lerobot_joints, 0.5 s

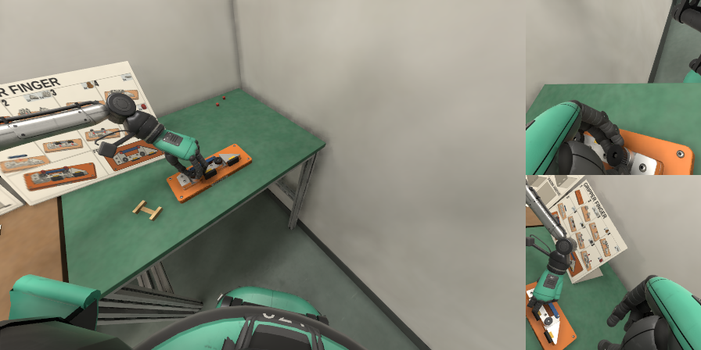R joints 123 2 -75 51 -65 83 163, 499 123 426, 0 0 -100, 26 97 0, 8, tips 15 31 125, 15 63 125, 6 43 74, -10 40 66, -21 39 59. L joints 93 80 -99 106 121 -63 -72, 417 286 52, 0 0 -100, -8 100 0, 19, tips 15 -31 124, 24 -65 124, 6 -65 125, -10 -42 56, -21 -41 52. Torso joints 256. Base. Camera 128 14 453, 61 12 -78, 17 -99 -2
{"right_j1.pos": 123.1, "right_j2.pos": 2.1, "right_j3.pos": -75.5, "right_j4.pos": 51.3, "right_j5.pos": -65.5, "right_j6.pos": 82.6, "right_j7.pos": 163.0, "right_grip.pos": 8, "right_thumb_x.pos": 14.7, "right_thumb_y.pos": 30.8, "right_thumb_z.pos": 124.5, "right_index_x.pos": 15.4, "right_index_y.pos": 63.2, "right_index_z.pos": 125.5, "right_middle_x.pos": 6.5, "right_middle_y.pos": 43.5, "right_middle_z.pos": 74.1, "right_ring_x.pos": -10.1, "right_ring_y.pos": 40.4, "right_ring_z.pos": 66.1, "right_little_x.pos": -21.4, "right_little_y.pos": 38.8, "right_little_z.pos": 59.3, "left_j1.pos": 93.1, "left_j2.pos": 80.1, "left_j3.pos": -98.9, "left_j4.pos": 105.6, "left_j5.pos": 121.5, "left_j6.pos": -62.5, "left_j7.pos": -71.7, "left_grip.pos": 19, "left_thumb_x.pos": 14.8, "left_thumb_y.pos": -31.5, "left_thumb_z.pos": 123.5, "left_index_x.pos": 24.0, "left_index_y.pos": -65.1, "left_index_z.pos": 124.4, "left_middle_x.pos": 6.2, "left_middle_y.pos": -64.8, "left_middle_z.pos": 124.7, "left_ring_x.pos": -10.2, "left_ring_y.pos": -41.7, "left_ring_z.pos": 56.4, "left_little_x.pos": -21.4, "left_little_y.pos": -41.2, "left_little_z.pos": 51.5, "t1.pos": 255.7, "forward.pos": 0.0, "left.pos": 0.0, "turn_left.pos": 0.0}

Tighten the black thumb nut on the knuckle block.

{"right_j1.pos": 123.2, "right_j2.pos": 2.1, "right_j3.pos": -75.4, "right_j4.pos": 51.4, "right_j5.pos": -65.5, "right_j6.pos": 82.7, "right_j7.pos": 163.1, "right_grip.pos": 7, "right_thumb_x.pos": 14.6, "right_thumb_y.pos": 30.8, "right_thumb_z.pos": 124.5, "right_index_x.pos": 15.3, "right_index_y.pos": 63.1, "right_index_z.pos": 125.4, "right_middle_x.pos": 6.4, "right_middle_y.pos": 43.4, "right_middle_z.pos": 74.1, "right_ring_x.pos": -10.2, "right_ring_y.pos": 40.6, "right_ring_z.pos": 65.4, "right_little_x.pos": -21.2, "right_little_y.pos": 38.8, "right_little_z.pos": 59.3, "left_j1.pos": 93.6, "left_j2.pos": 59.1, "left_j3.pos": -98.6, "left_j4.pos": 87.9, "left_j5.pos": 120.7, "left_j6.pos": -97.6, "left_j7.pos": -120.0, "left_grip.pos": 4, "left_thumb_x.pos": 15.8, "left_thumb_y.pos": -42.5, "left_thumb_z.pos": 120.8, "left_index_x.pos": 22.9, "left_index_y.pos": -60.9, "left_index_z.pos": 123.5, "left_middle_x.pos": 6.2, "left_middle_y.pos": -58.5, "left_middle_z.pos": 122.7, "left_ring_x.pos": -10.3, "left_ring_y.pos": -42.8, "left_ring_z.pos": 55.8, "left_little_x.pos": -21.4, "left_little_y.pos": -42.2, "left_little_z.pos": 50.5, "t1.pos": 255.3, "forward.pos": -0.1, "left.pos": 0.0, "turn_left.pos": 0.0}
